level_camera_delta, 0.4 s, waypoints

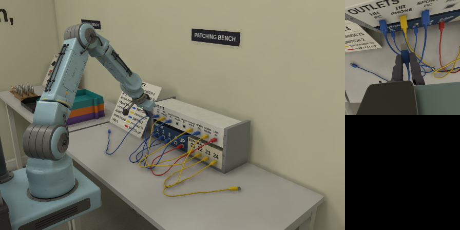R -118 507 1453, 36 87 34, 69 0 -73, 14. Base. Camera 1446, 0 33 94, 100 0 0

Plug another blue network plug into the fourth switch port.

R580521462500505500494 B500500500
